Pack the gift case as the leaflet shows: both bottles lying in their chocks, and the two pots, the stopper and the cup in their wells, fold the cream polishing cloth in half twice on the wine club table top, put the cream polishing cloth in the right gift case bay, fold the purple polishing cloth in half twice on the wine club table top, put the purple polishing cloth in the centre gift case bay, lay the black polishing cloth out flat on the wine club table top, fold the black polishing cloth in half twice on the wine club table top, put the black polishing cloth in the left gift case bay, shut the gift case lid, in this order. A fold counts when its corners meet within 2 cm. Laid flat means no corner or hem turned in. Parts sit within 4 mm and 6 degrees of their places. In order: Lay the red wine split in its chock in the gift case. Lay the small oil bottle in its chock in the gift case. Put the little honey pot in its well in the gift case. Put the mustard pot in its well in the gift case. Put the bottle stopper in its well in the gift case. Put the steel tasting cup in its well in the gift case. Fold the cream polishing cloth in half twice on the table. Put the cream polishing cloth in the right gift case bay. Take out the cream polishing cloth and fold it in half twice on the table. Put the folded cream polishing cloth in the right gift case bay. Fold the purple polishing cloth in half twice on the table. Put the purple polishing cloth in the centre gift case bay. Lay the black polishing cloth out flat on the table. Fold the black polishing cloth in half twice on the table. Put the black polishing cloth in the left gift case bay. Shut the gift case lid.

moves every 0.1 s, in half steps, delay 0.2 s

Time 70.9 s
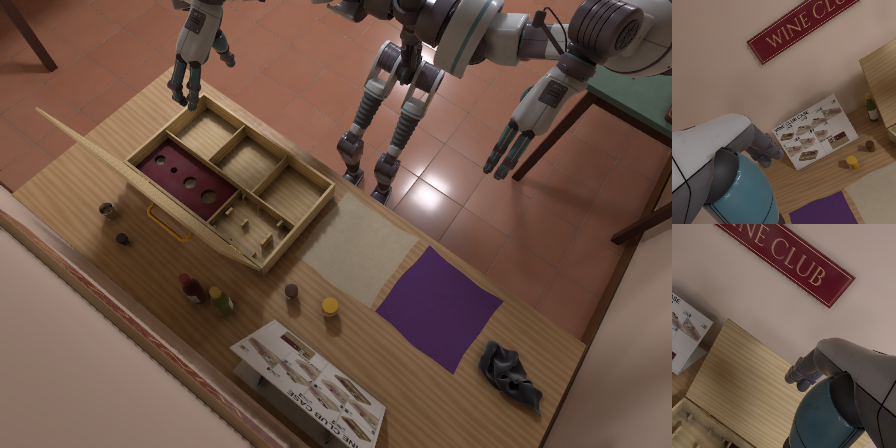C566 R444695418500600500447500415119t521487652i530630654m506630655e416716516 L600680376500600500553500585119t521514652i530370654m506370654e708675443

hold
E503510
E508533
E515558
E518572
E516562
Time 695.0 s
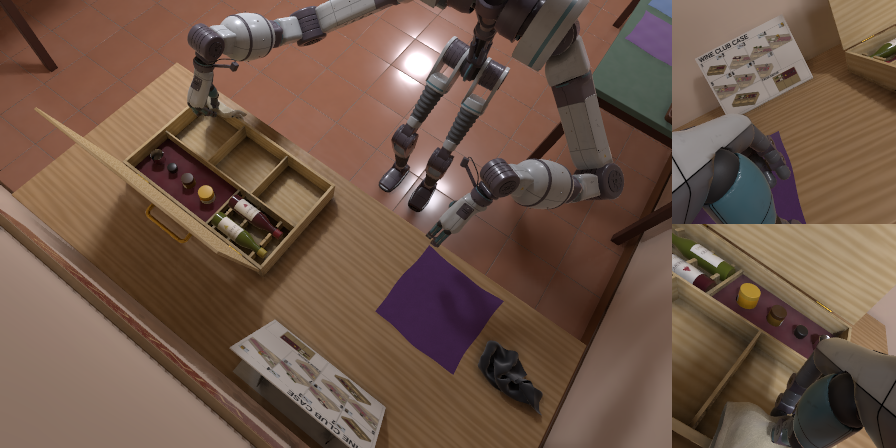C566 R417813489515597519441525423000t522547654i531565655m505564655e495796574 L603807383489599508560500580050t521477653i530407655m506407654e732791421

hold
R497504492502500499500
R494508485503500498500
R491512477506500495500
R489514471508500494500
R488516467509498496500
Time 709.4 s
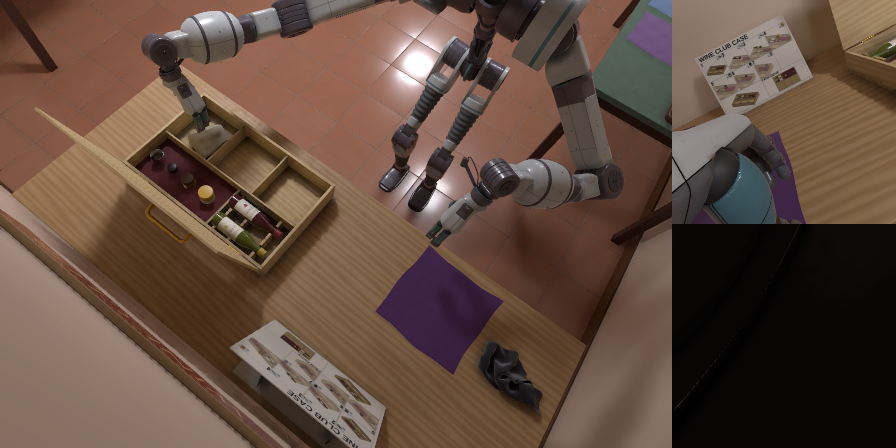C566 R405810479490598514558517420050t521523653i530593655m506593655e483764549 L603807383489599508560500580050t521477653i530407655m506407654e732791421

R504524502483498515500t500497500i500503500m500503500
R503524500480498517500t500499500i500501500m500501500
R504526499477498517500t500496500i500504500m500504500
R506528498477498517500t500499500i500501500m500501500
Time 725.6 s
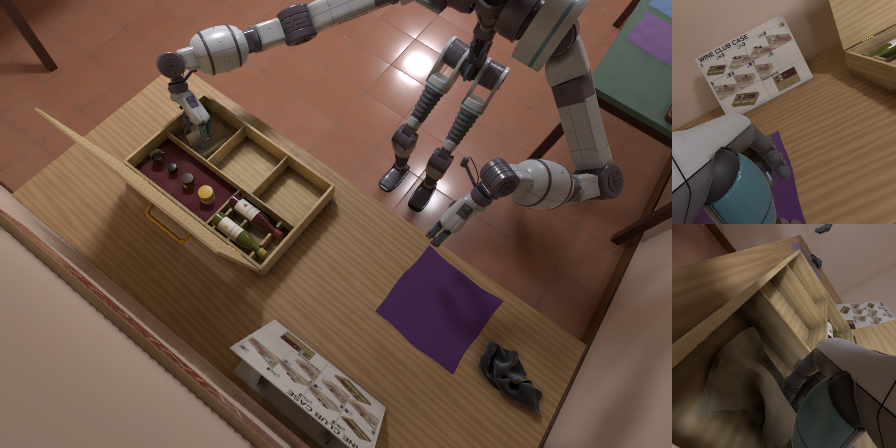C566 R399834475477593473575500434049t522524653i530592655m506594654e486777554 L603807383489599508560500580050t521477653i530407655m506407654e732791421

Rt500505499i500497500m500499500
Rt500509498i500494499m500498499
Rt500510498i500493499
Rt500508499m500496500
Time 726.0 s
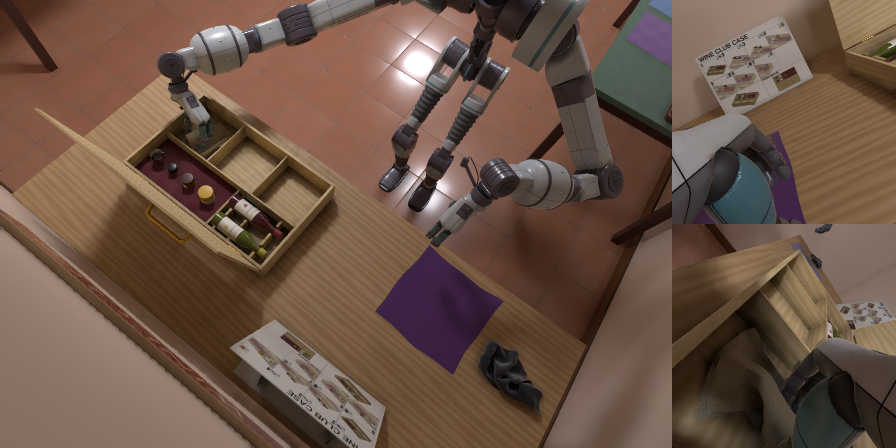C566 R399834475477593473575500434043t522527653i530589655m505592654e487777554 L603807383489599508560500580050t521477653i530407655m506407654e732791421

Rt500505499i500496499m500497500
R500498500t500504500m500497500
Rt500504500i500497500m500497500
Ri500497500
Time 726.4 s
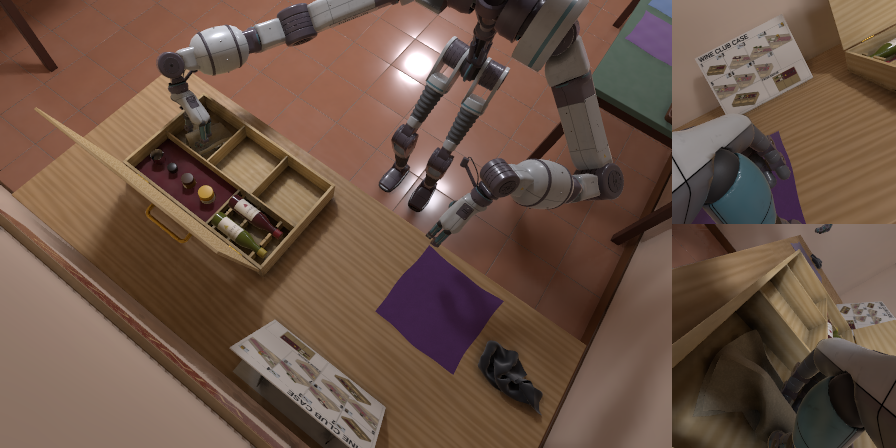C566 R399834475477593473575500434028t522537651i530583653m506588654e487777554 L603807383489599508560500580050t521477653i530407655m506407654e732791421

R502500499t500503500i500497500m500497500
Rt500503500i500496500m500497500
Rm500497500
Rt500503500i500497500m500497500
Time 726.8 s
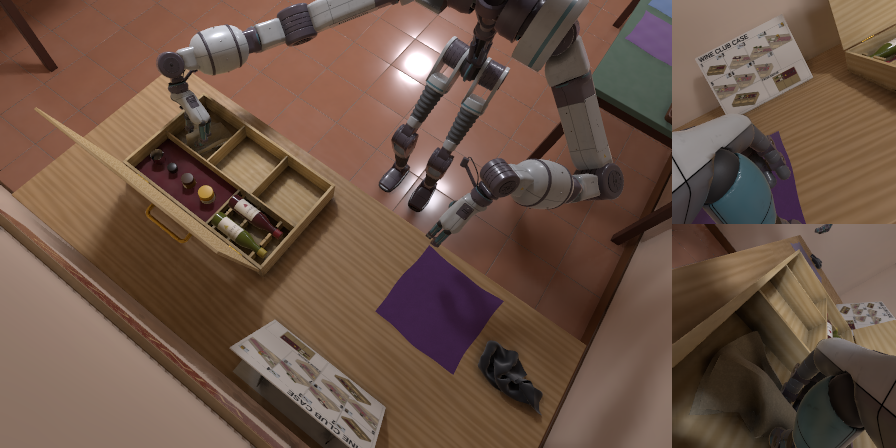C566 R400834475477593473575500434021t522541652i530579653m506584654e487777554 L603807383489599508560500580050t521477653i530407655m506407654e732791421

Rt500504499i500497499m500497499
Ri500496499m500497499
R502500499t500503499m500497500
hold
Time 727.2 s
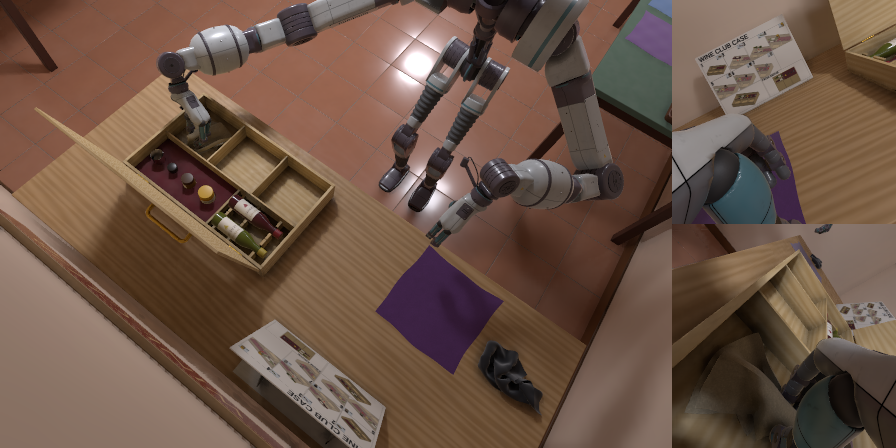C566 R400834475477593473575500434014t522544651i530576653m506581654e487777554 L603807383489599508560500580050t521477653i530407655m506407654e732791421

Rt500502500
Rt500502500i500498500m500499500
Rt500502500
Rt500503500i500497500m500499500
Rm500498500
Ri500497500
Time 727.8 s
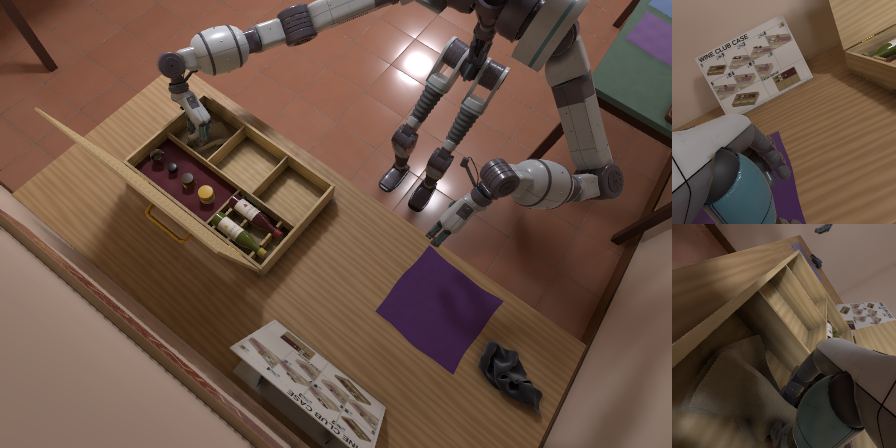C566 R400834475477593473575500434008t522547651i530573653m506577653e487777554 L603807383489599508560500580050t521477653i530407655m506407654e732791421

Rt500503499i500496499m500498500
Rt500504499m500498500
hold
hold
R501488502500502503500i500496499m500498499
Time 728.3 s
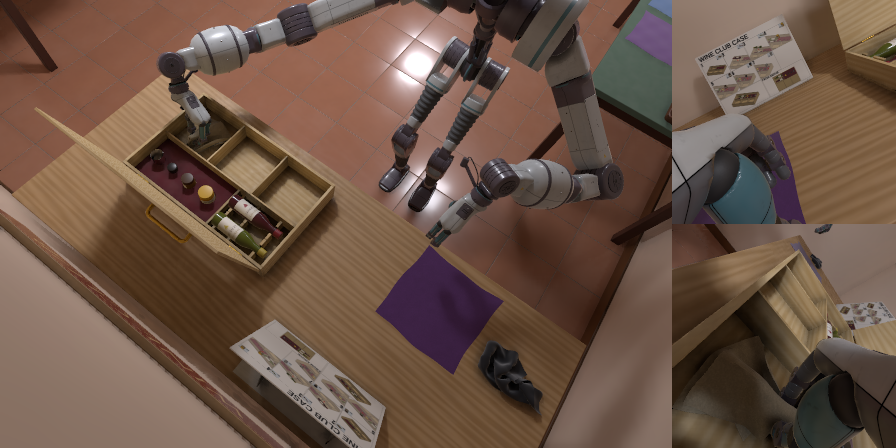C566 R400834475477593473575499434005t522548651i530572653m506575654e487777554 L603807383489599508560500580050t521477653i530407655m506407654e732791421

R506476505498502504500t500504499
R512466509495502506500
R515460511492502506500
R517456513490502507500
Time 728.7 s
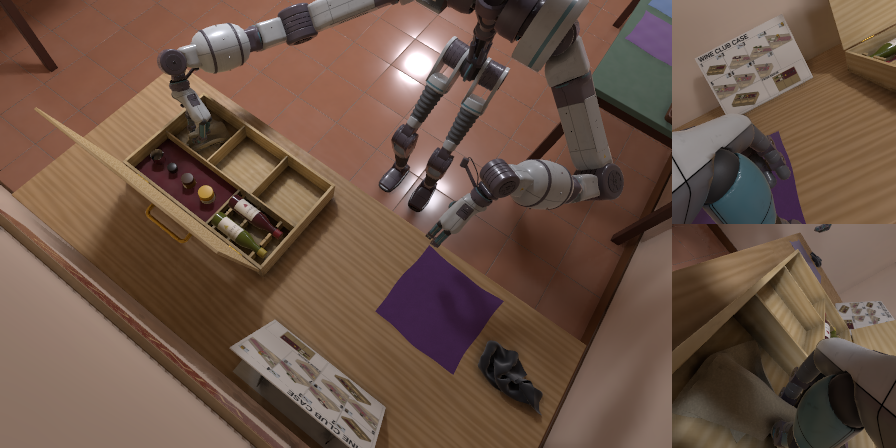C566 R400830475475593472575501434004t522548651i530571653m506574653e487779557 L603807383489599508560500580050t521477653i530407655m506407654e732791421

R517456513490504507500
R518458514489504508500
R518458514488506511500
R518458514487506512500
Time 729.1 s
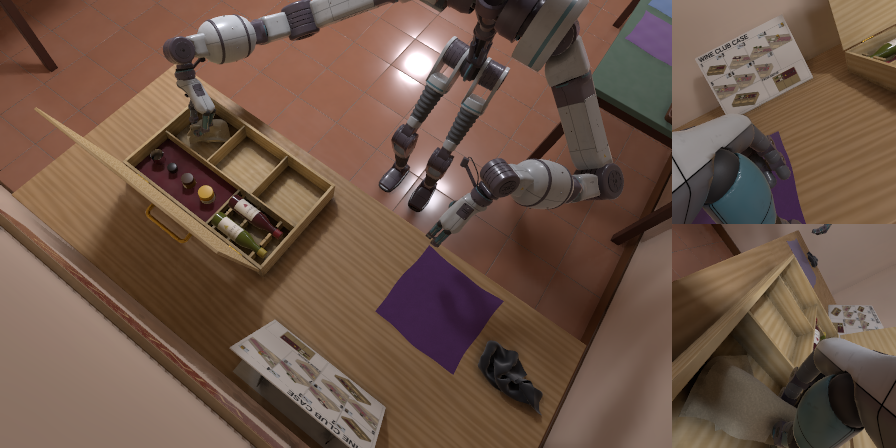C566 R404821477468589468573501431004t522548651i530571654m506574653e489785569 L603807383489599508560500580050t521477653i530407655m506407654e732791421

R518458514487506509500
R518458514487504509500
R518460511487504512500
R517460510487506512500
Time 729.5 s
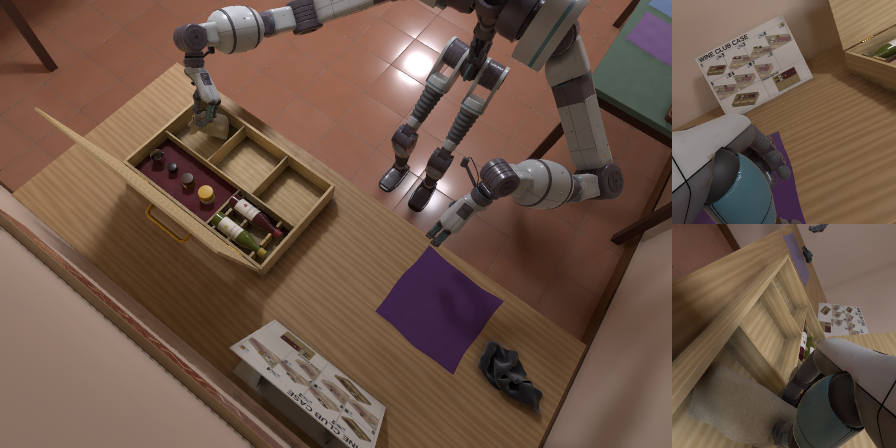C566 R407812480460583462570501428004t522548651i530571654m506574653e492790581 L603807383489599508560500580050t521477653i530407655m506407654e732791421

R516460508487506512500
R516458508488508514500e515510544
R515458507488508514500
R515458507488506514500
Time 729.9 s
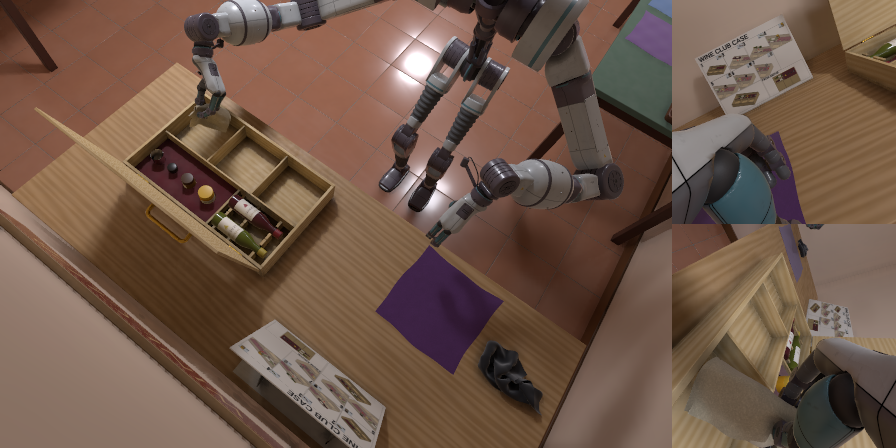C566 R410803482451576457566500425004t522548651i530571654m506574653e496794590 L603807383489599508560500580050t521477653i530407655m506407654e732791421

R514460505487506512500
R510468503490506510500
R507478502493504508500
R501488502
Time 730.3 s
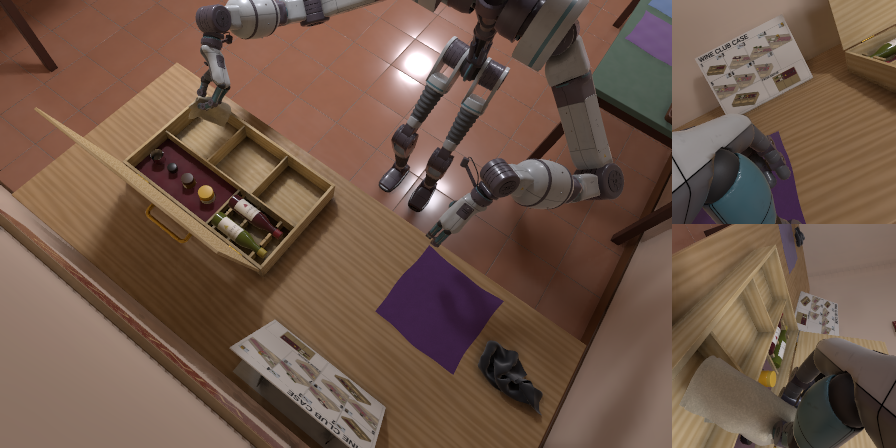C566 R413794483442567454562500422004t522548651i530571653m506574653e499796598 L603807383489599508560500580050t521477653i530407655m506407654e732791421

hold
hold
hold
hold
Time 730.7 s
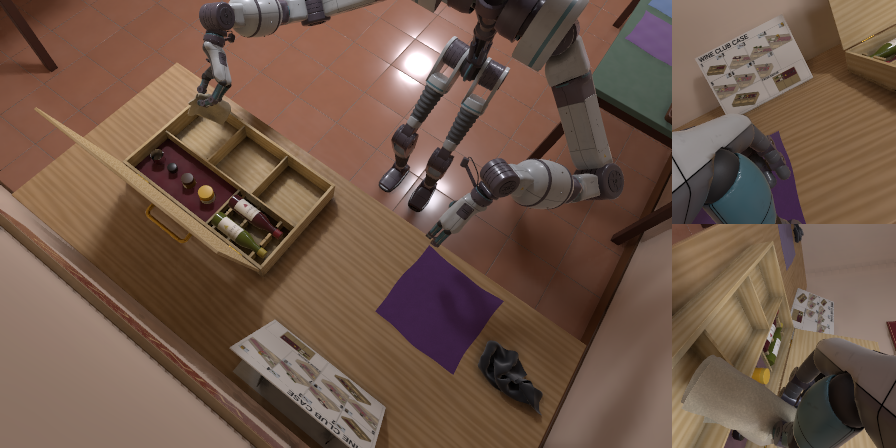C566 R413792483439564453561500421004t522548651i530571653m506574653e500797599 L603807383489599508560500580050t521477653i530407655m506407654e732791421

hold
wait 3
R518490491498496501500 L498496497497504502500
R539480482498492501500 L495492494494510505500
R557470470498488504500 L495488489488514507500
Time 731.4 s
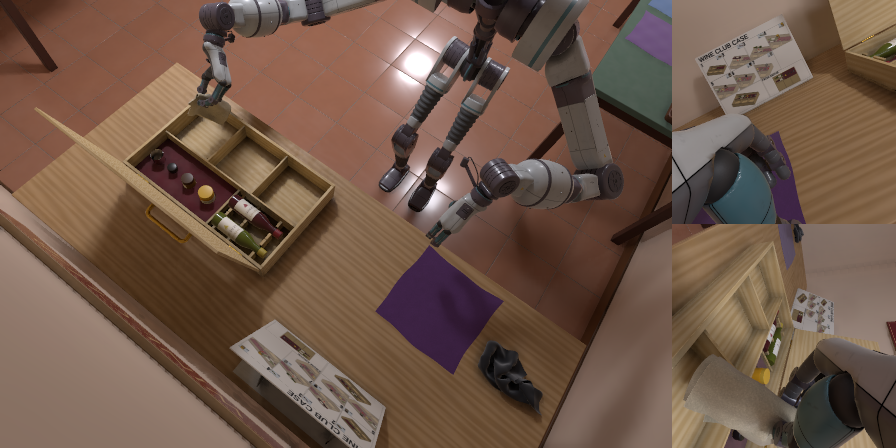C566 R413792483439564453561500421004t522548651i530571653m506574653e500797599 L603807383489599508560500580050t521477653i530407655m506407654e732791421

R566464464498486504500 L494486485486516508500
R572464462497484502500 L491486484484518509500
R573466464497484502500 L491486484485520511500
R573472461497484502500 L491486487485520511500
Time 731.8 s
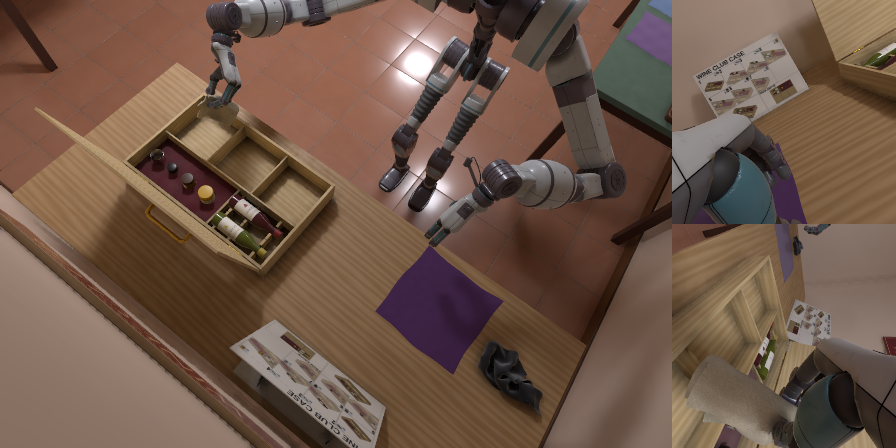C566 R423787478442562448567501426004t522548651i530571653m506574653e500797599 L602805381486599502567508574050t521477653i530407655m506407654e734790422

R574478458497486502500 L489484488485518511500
R573484454498486501500 L485486489487518512500
R572488452497486500500e502514469 L483488490491520514500
R571490448497486500500 L481488491491520514500
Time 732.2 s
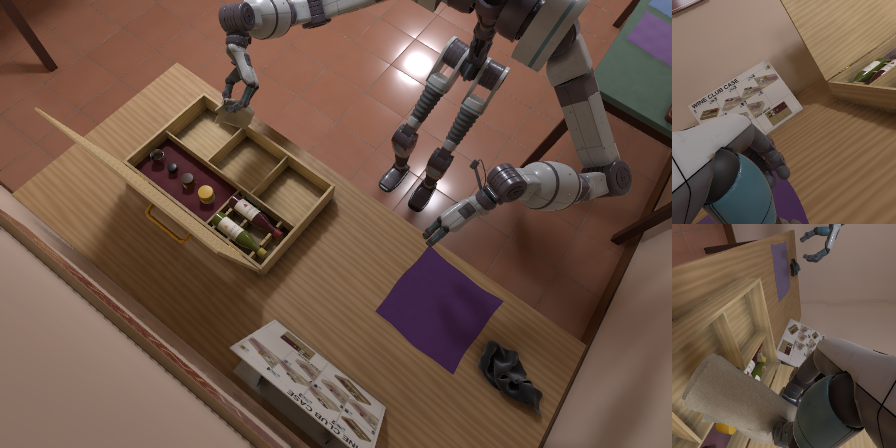C566 R439781469446560441574501433004t522548651i530571653m506574653e500798597 L599801378479598494575520563050t521477653i530407655m506407654e737789423

R571498445500486500500 L481488494491520514500
R570498446498486501500 L481488494491520514500
R571498448497486500500 L484488495491520514500
R573500447499486498500 L484488495491520514500
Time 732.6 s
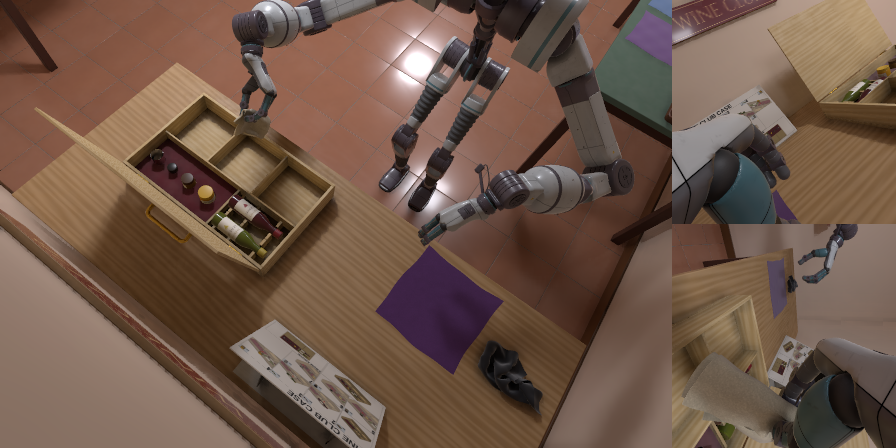C566 R454779459452559436580501440004t522548651i530571653m506574653e501801591 L595799376469595491581531549050t521477653i530407655m506407654e739788423

R573498447500486500500 L481488494492520516500
R571498448498486501500e507514455 L481488494492520516500
R569498449498486501500e510516453 L481488494491520514500
R571496448497486500500 L481486494491520514500
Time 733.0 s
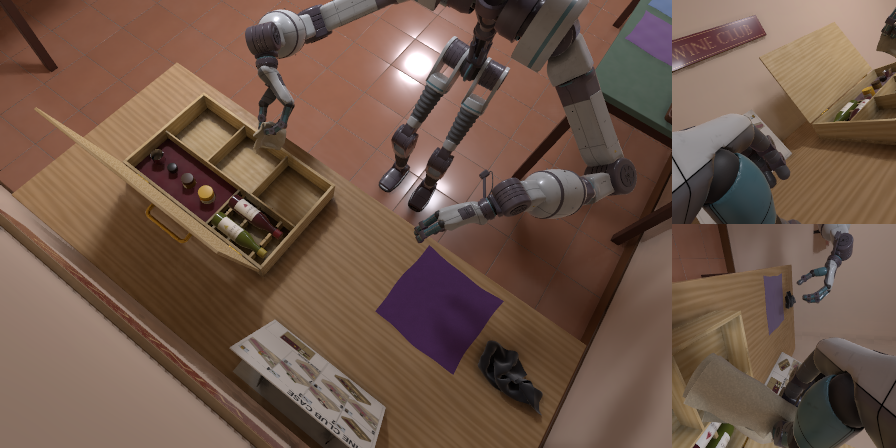C566 R469779448458559431585500448004t522548651i530571653m506574653e501803583 L591796375459590490584542535050t521477653i530407655m506407654e740787423

R571496445497486500500 L481488494492520513500
R573498444500486500500 L481490494493518515500
R573498444500486500500 L481490494493520515500
R571502445500486500500 L482492496495520514500
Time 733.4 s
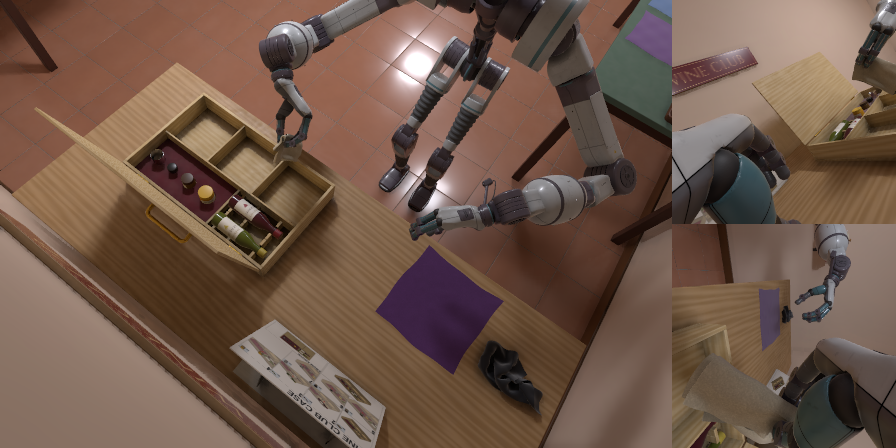C566 R484778436464558427590500456004t522548651i530571653m506574653e503805574 L586793374449585491583552520050t521477653i530407655m506407654e739787422

R571506448499486498500 L482492496498522514500
R570508451499486498500 L480492497501522514500
R570508451500486500500e520514446 L479492495502522513500
R571508448500484500500 L479492495502522513500
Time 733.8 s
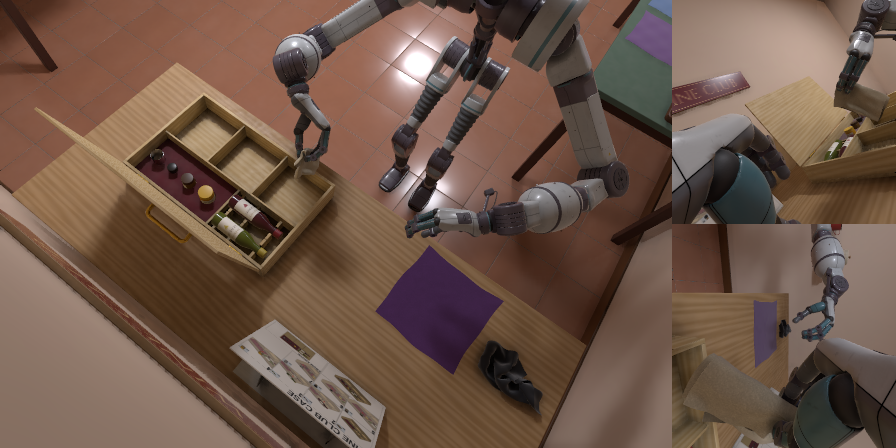C566 R499778425471558424594500465004t522548651i530571653m506574653e504806563 L582791373440580496579560506050t521477653i530407655m506407654e734790422

R570508443500484500500 L480492497502522513500
R570508443500486500500 L479492498502522513500
R573504447500486500500 L476492498502522513500
R572506449500486500500 L478492497501522514500
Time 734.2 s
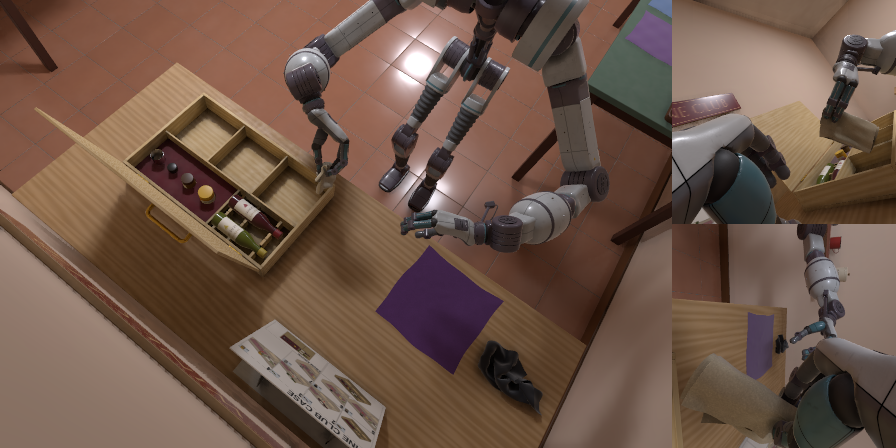C566 R514780414479558421597500475004t522548651i530571653m506574653e508808551 L578789373432573507573568495050t521477653i530407655m506407654e724798422

R566506451499488498500 L480494497499522513500
R550508460499490498500 L485496496502516509500
R534504472500492500500 L489496498502510506500
R516500488
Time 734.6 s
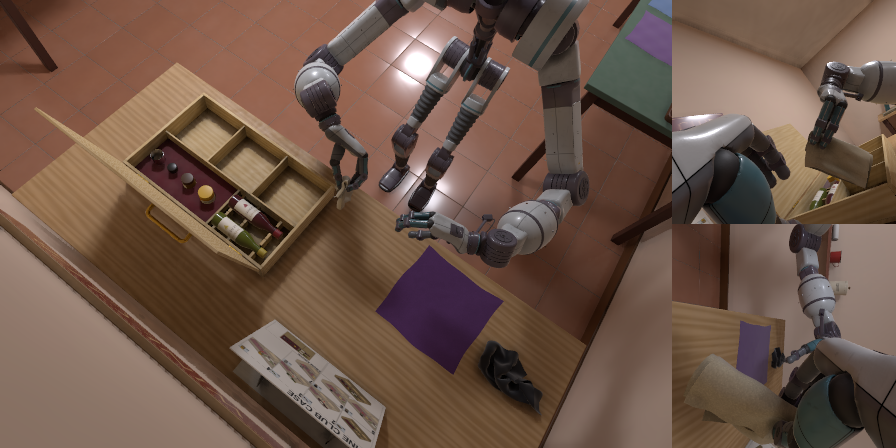C566 R528781403487558420599500484004t522548651i530571653m506574653e511808540 L573787373427566518564575484050t521477653i530407655m506407654e711804422

L498498501500502500500
R501500502
L500500500
hold
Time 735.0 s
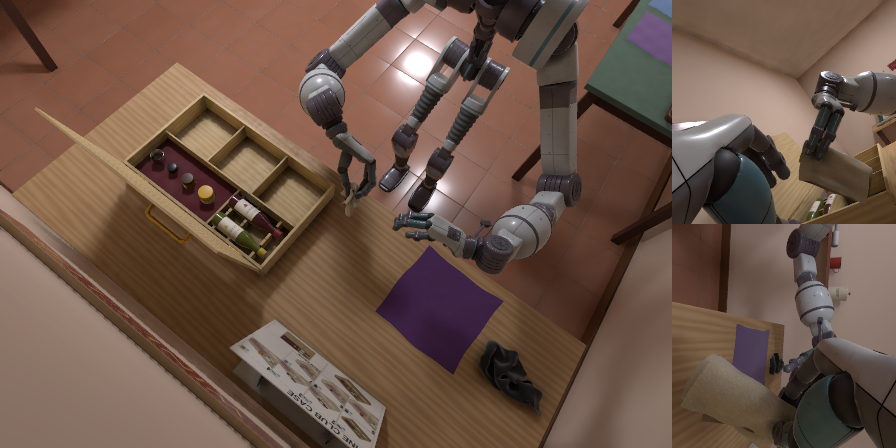C566 R533782399490558419599501488004t522548651i530571654m506574653e513808536 L572787373427564522562577482050t521477653i530407655m506407654e707805421

hold
hold
hold
hold
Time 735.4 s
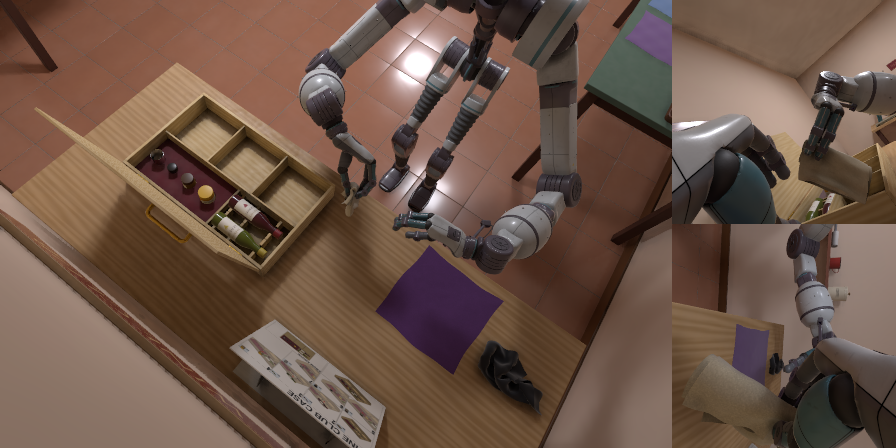C566 R533782399490558419599500488004t522548651i530571654m506574653e513808536 L572787373427564522562576482050t521477653i530407655m506407654e707805421

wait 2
R500500500500498500500 L492494499504498495500
R501500502498496501500 L483486497506496488500
R501500502497492500500 L474480495510494483500
R502500503499492498500 L469482495512492479500e496456464
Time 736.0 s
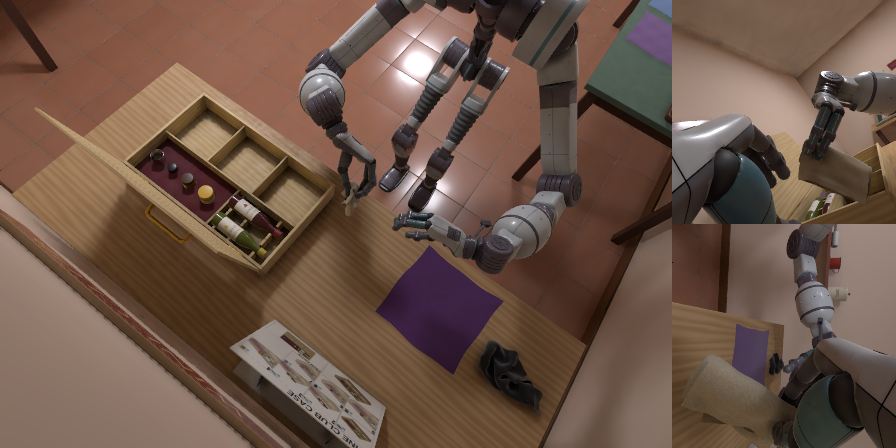C566 R533782399490558419599500488004t522548651i530571654m506574653e513808536 L571786373427565522563576483050t521477653i530407655m506407654e707804421

R502498503502492499500 L466480495512490476500e493450460
R502498503500490500500 L468478497512490476500e488450464
R504498502500490500500 L469474495513492478500e482452466
R502498503500492500500 L468474494513492478500
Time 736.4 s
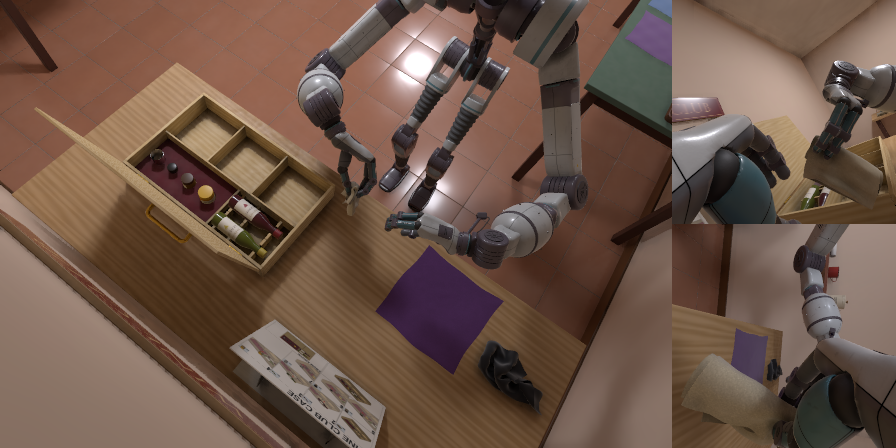C566 R534782400494557418600500493004t522548651i530571654m506574653e513808536 L566783372436573525574567492050t521477653i530407655m506407654e706796413

R502498503500492500500 L466476495511490477500
R501496502500490500500 L465476496511490477500
R503498500500490500500 L467478499512490476500
R503498500500492500500 L470482503513492478500
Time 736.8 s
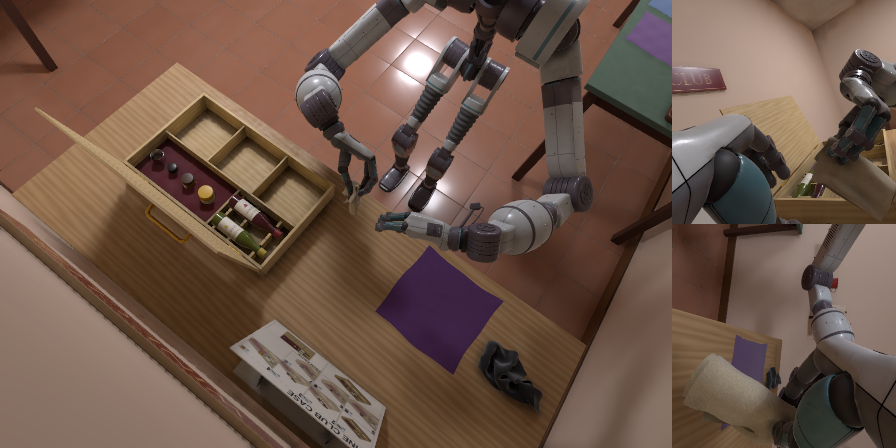C566 R535781400500557418600500500004t522548651i530571654m506574653e512807535 L559778371448580528584554502050t521477653i530407655m506407654e701786406

R502500503500492500500 L472490506515494479500
R502498503500490500500 L473496510519496481500
R501498502500490500500 L472500516520498483500
R504498502502490499500 L471504519521498482500
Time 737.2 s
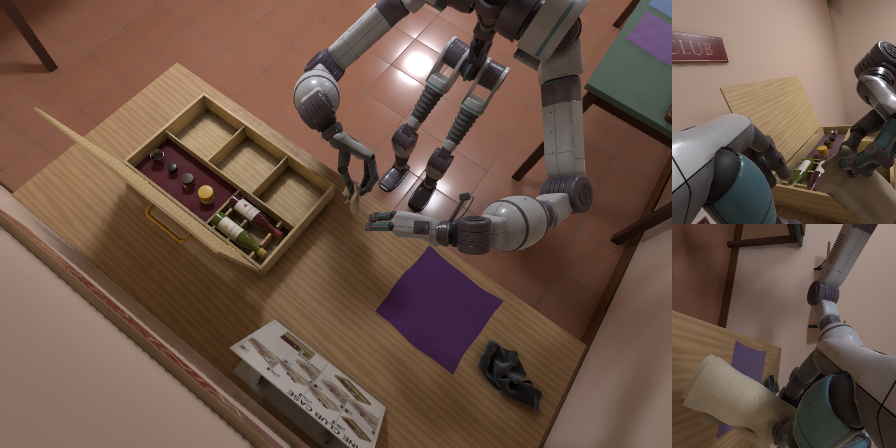C566 R536781401505557418600500506004t522548651i530571654m506574653e512806534 L553775372459585534591539512050t521477653i530407655m506407654e694779401

R502500503500492500500 L471508521521498482500
R501498504500492500500 L471506521521498482500
R498498504500492500500i500496499 L471508521520498483500
R500494503500490500500 L471506521520498483500
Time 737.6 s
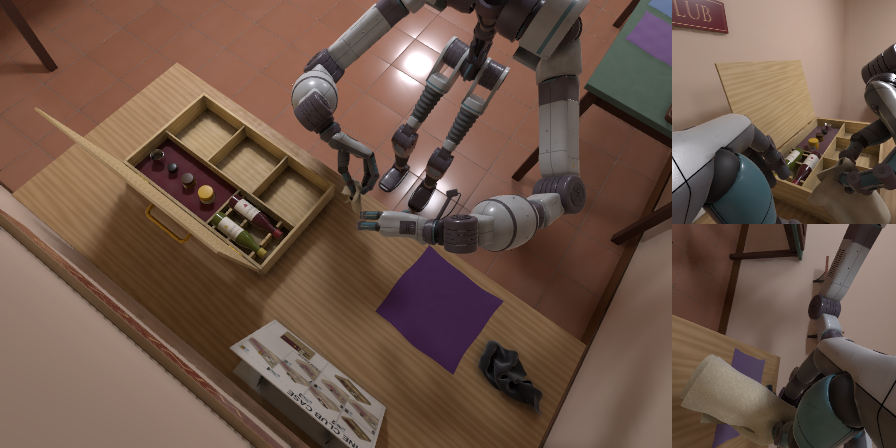C566 R536781401511557419599500513004t522548651i530571654m506574653e511805532 L548776376470583547595525518050t521477653i530407655m506407654e685775399

R501498502500490500500 L474510522521498482500e462484493
R501498502500492500500 L474508519520500483500
R501500504500494500500m500498500 L481508514515500487500
R500498503500496500500 L487506512511500492500
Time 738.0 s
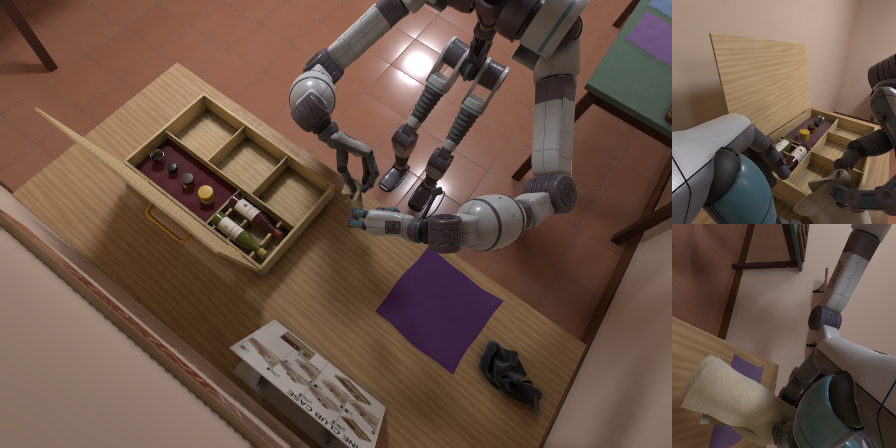C566 R536780402516557419598500519004t522548651i530571654m506574653e511804531 L543777381479578559597509522050t521477653i530407655m506407654e677773398

Rt500505499 L495504506506498495500
Ri500495499
hold
Rm500498499
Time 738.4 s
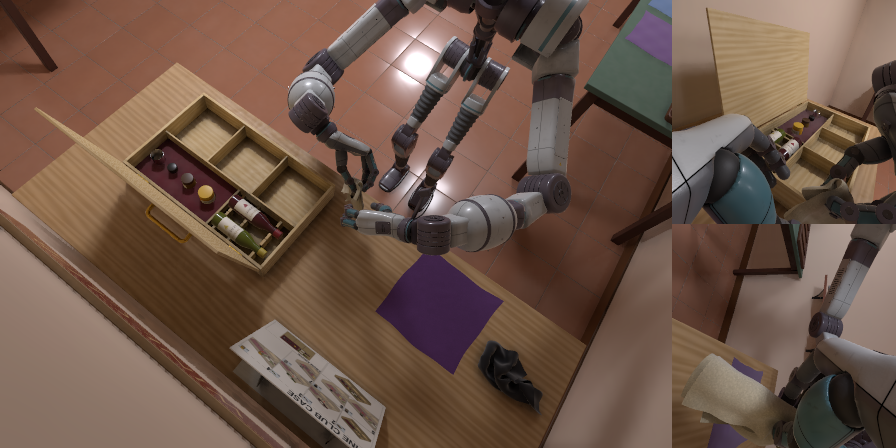C566 R537780403518557420597500522004t522548651i530571654m506574654e511803530 L540778384485574566597500522050t521477653i530407655m506407654e672772398

Rt501506498i499494498m500497499
hold
hold
hold
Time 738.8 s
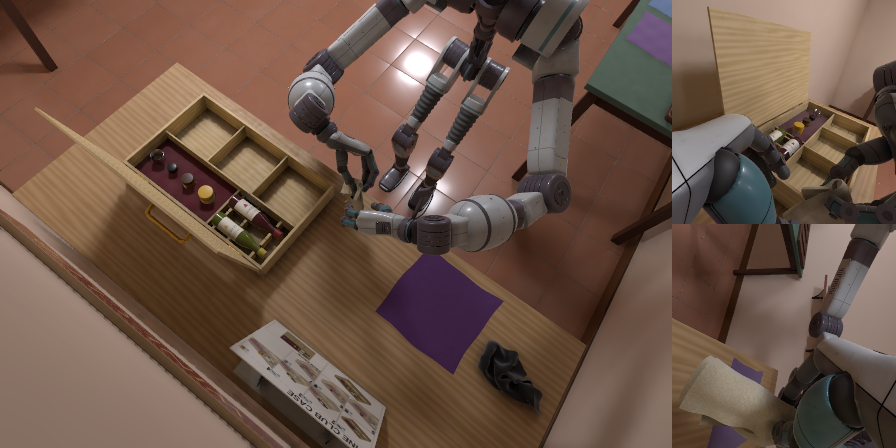C566 R537780403518557420597500522004t522548652i530571654m505574654e511803530 L540778384485574565597500523050t521477653i530407655m506407654e672772398

hold
hold
hold
hold
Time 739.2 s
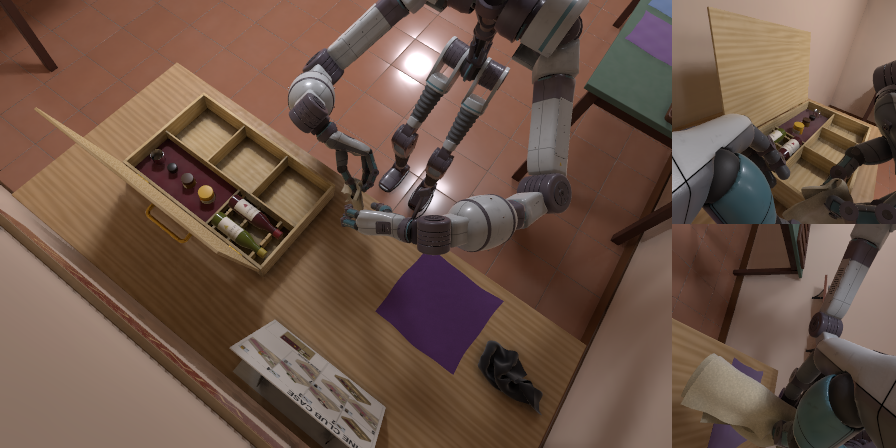C566 R537780403518557420597500522004t522548652i529571654m505573654e511803530 L540778384485574565597500523050t521477653i530407655m506407654e672772398

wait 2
Li500501500
L498506504
L499512508t500499500i500502500m500501500
L499518513t500498500i500502500
L501520512t500491499i500506499m500503500
L499522513t500498500i500502500
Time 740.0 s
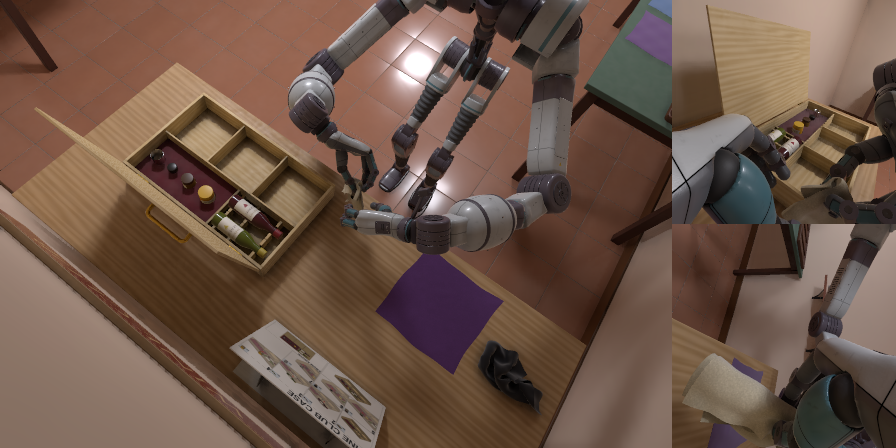C566 R537780403518557420597500522004t522548652i529571654m505573654e511803530 L540780384485574565597500523050t521477653i530408655m506407654e673773398

L501524514t500495500i500504500
L499526516t501489498i500508499m500504499
L498524514t500500501i500501500m500502500
L498518511i500498500
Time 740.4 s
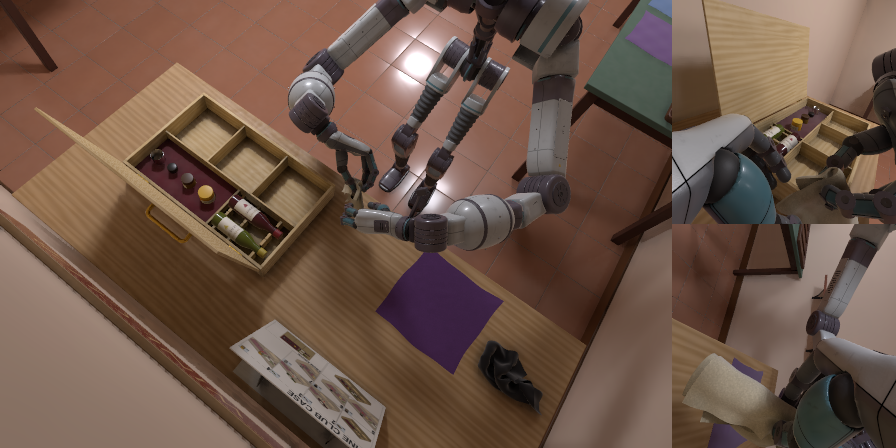C566 R537780403518557420597500522004t522548652i529571654m505573654e511803530 L540784387485574565597500523042t521472653i530411655m506410654e674776399

L500512507
L500508503t500503500
hold
L500500500
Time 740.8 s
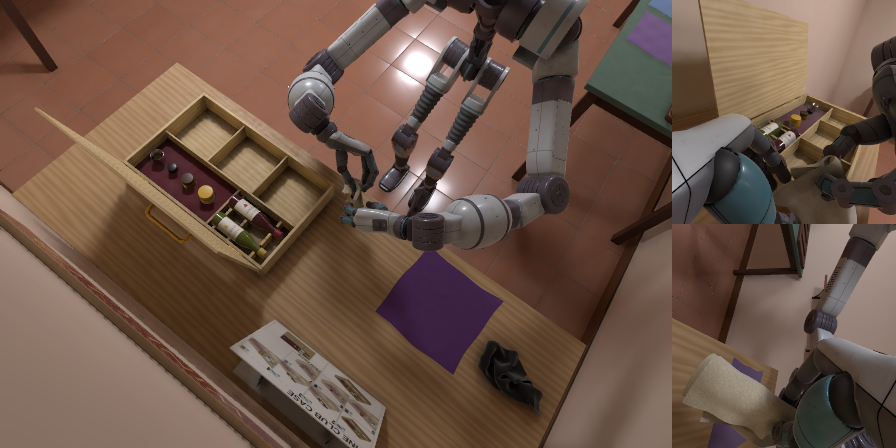C566 R537780403518557420597500522004t522548652i529571654m505573654e511803530 L539788389485574565597500523039t521471654i530412654m506412654e675778400

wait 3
L498498501
L498496504499500498500t500498500i500501500m500501500
Lt500495500i500504500m500504500
Lt500495500
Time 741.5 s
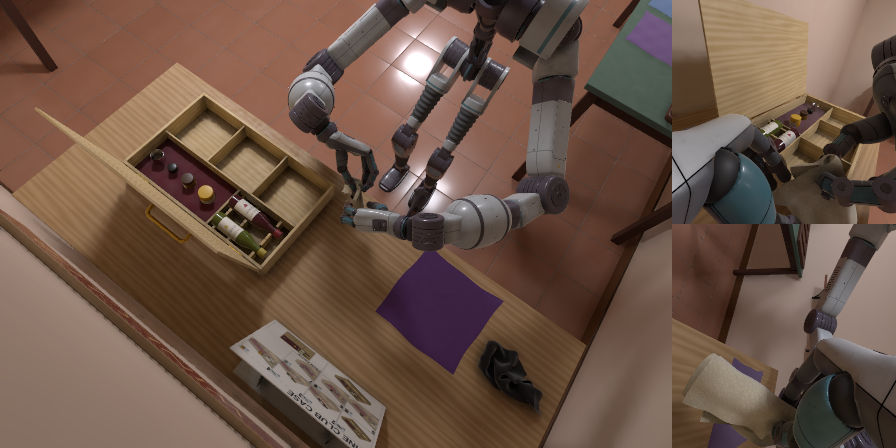C566 R537780403518557420597500522004t522548652i529571654m505573654e511803530 L539788390485574565597500523040t521472653i530412654m506412654e675778400

Lt500495500i500504500m500504500
Lt500496500i500504500m500504500
Lt500496500i500504500m500504500
Lt500496500i500504500m500504500
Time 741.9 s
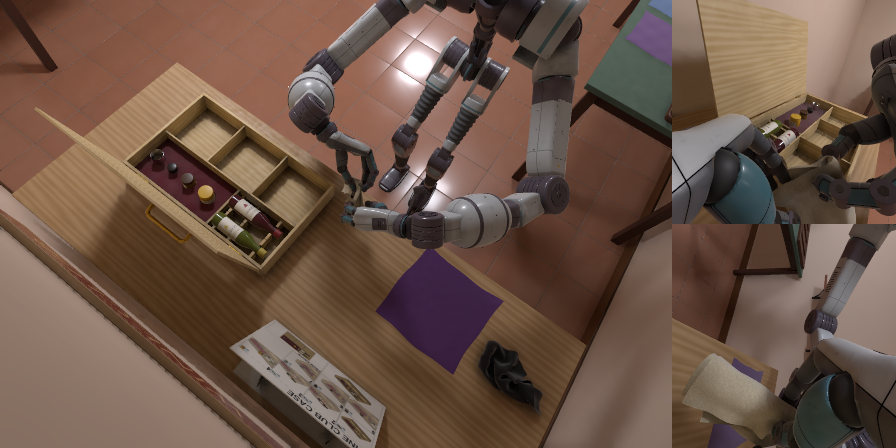C566 R537780403518557420597500522004t522548652i529571654m505573654e511803530 L539788390485575565597500523032t522467653i530416654m506416654e675778400

Lt500496500i500504500m500504500
Lt500496500i500504500m500504500
Lt500496500i500504500m500504500
Lt499496500i500505500m500504500
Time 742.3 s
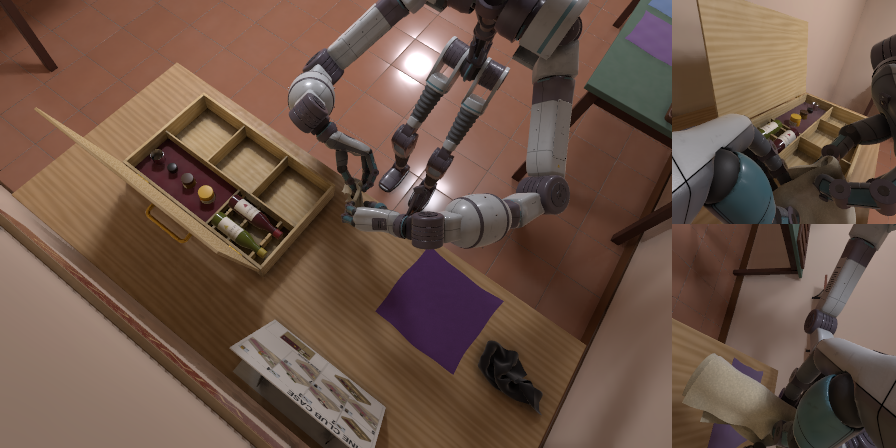C566 R537780403518557420597500522004t522548652i529571654m505573654e511803530 L539788390485574565597500523022t522463653i530421654m506420654e675778400

Lt499496500i500505500m500504500
Lt500496500i500505500m500504500
Lt500496500i500505500m500504500
Lt500496500i500505500m500504500
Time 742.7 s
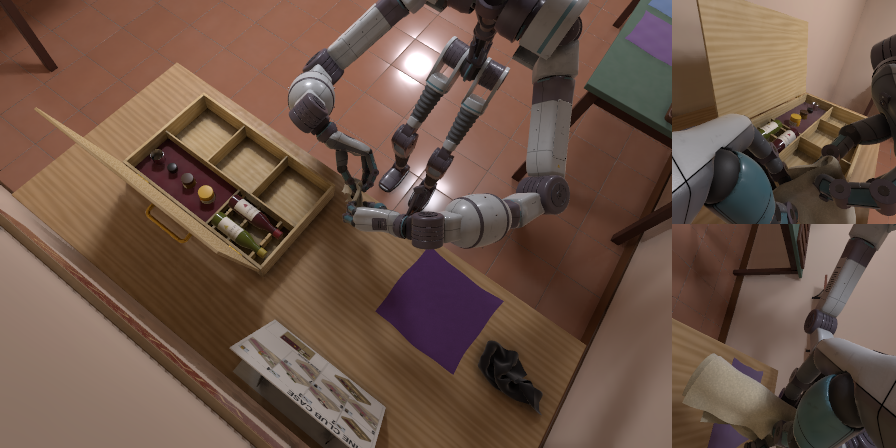C566 R537780403518557420597500522004t522548652i529571654m505573654e511803530 L539788390485574565597500523012t521458653i530426655m506425654e675778400

Lt500496500i500505500m500505500
Lt500496500i500505500m500505500
Lt500495500i500506500m500505500
Lt500495500i500506499m500505500
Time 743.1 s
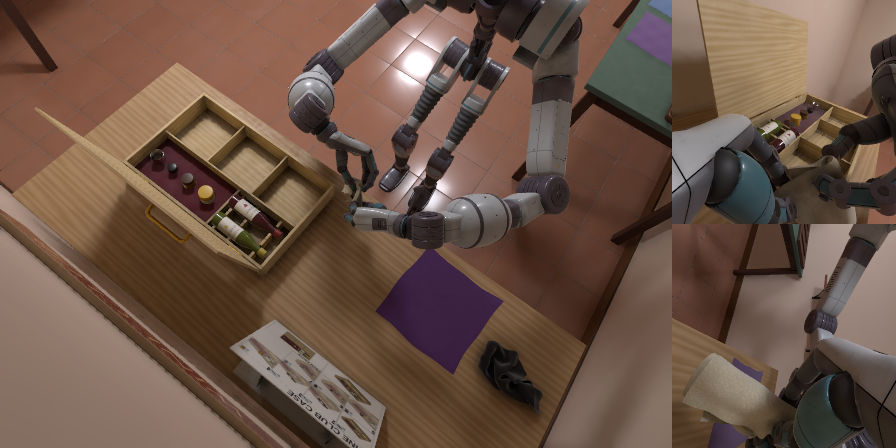C566 R537780403518557420597500522004t522548652i529571654m505573654e511803530 L539788390485574565597500523003t521454653i530432655m506430654e675778400

Lt500493500i500507499m500505500
Lt500497499i500504499m500506500
Lt500490497i500507498m500502499
Lt501485495i499512496m500504497
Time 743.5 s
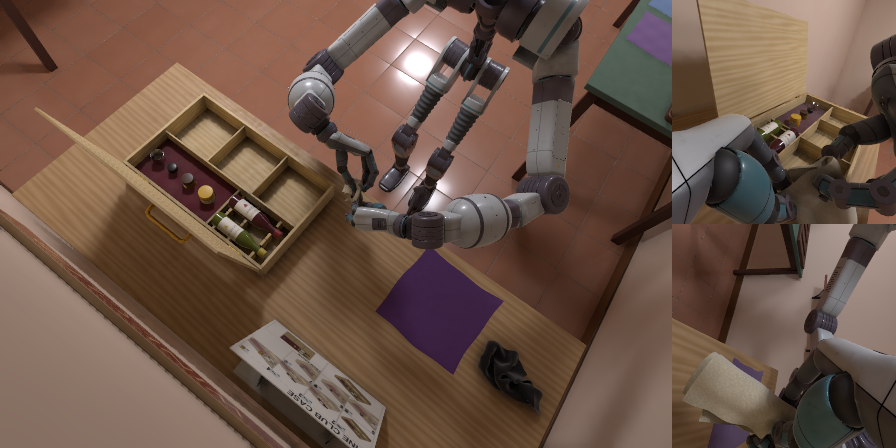C566 R537780403518557420597500522004t522548652i529571654m505573654e511803530 L539788390485574565597500523000t521454655i530434656m506435655e675778400

Lt501480494i499513495m500504497
hold
hold
hold
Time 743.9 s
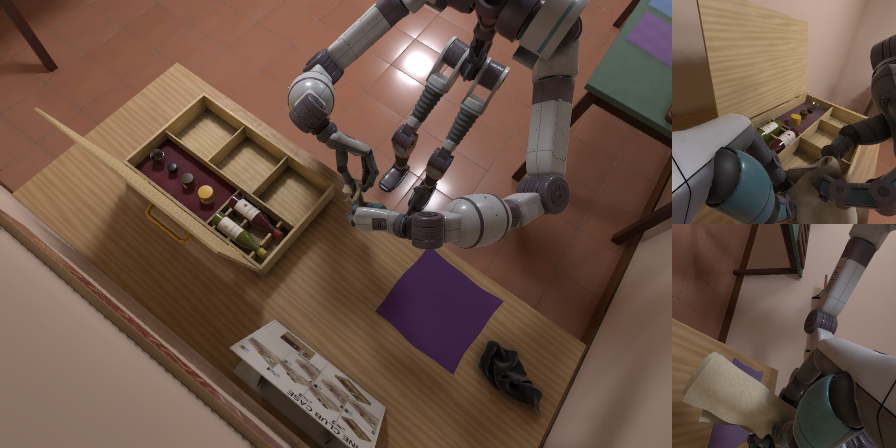C566 R537780403518557420597500522004t522548652i529571654m505573654e511803530 L539788390485574565597500523000t521454655i530435656m505436655e675778400

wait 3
Rt500503499i500497499m501500500
Rt500491501i500508500m500509501
Rt499477502i501520501m500518501
Rt499473501i500523500m500517500
Rm500515500
Rt500490500
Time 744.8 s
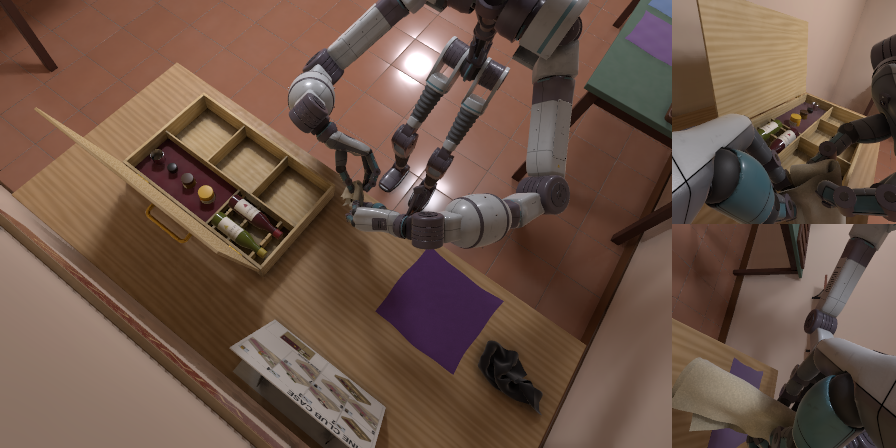C566 R537780403518557420597500522029t521535653i530583655m506585655e511803530 L539788390485574565597500523000t521453655i530434656m505436655e675778400

hold
hold
hold
hold
